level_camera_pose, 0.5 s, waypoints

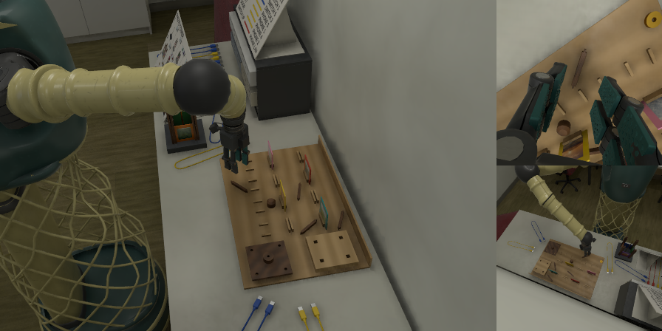R -90 1119 1171, -1 100 0, 65 1 76, 40. Base. Camera 2068, -3 70 72, 100 5 0
R478780543499600500565501576040 B500500500

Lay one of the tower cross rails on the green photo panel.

R477784543500600500565500576040
